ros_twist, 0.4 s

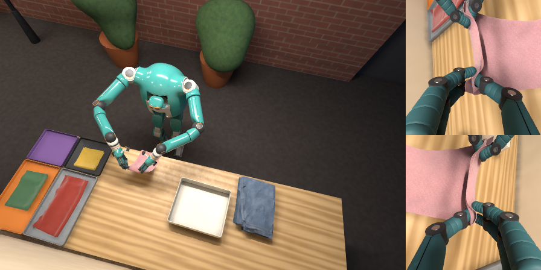R 657 -60 983, 50 50 -70, 74 18 65, 0, tips 0 -7 146, 12 5 147, -12 6 148. L 658 56 987, 51 -50 -70, -73 17 -66, 0, tips 0 6 145, 12 -3 147, -12 -4 148. Base. Camera 1098 512 2483, -48 -6 -87, -23 97 5

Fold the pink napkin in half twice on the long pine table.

right_twist: {linear: {x: 0.032, y: 0.003, z: -0.019}, angular: {x: 0.00, y: -0.03, z: -0.02}}
right_gripper: {position: 0.000}
right_thumb: {thumb_x: 0.000, thumb_y: 0.000, thumb_z: 0.000}
right_index: {index_x: 0.000, index_y: 0.000, index_z: 0.000}
right_middle: {middle_x: 0.000, middle_y: 0.000, middle_z: 0.000}
left_twist: {linear: {x: 0.029, y: 0.003, z: -0.015}, angular: {x: -0.01, y: -0.03, z: 0.01}}
left_gripper: {position: 0.000}
left_thumb: {thumb_x: 0.000, thumb_y: 0.000, thumb_z: 0.000}
left_index: {index_x: 0.000, index_y: 0.000, index_z: 0.000}
left_middle: {middle_x: 0.000, middle_y: 0.000, middle_z: 0.000}
cmd_vel: {linear: {x: 0.000, y: 0.000}, angular: {z: 0.000}}
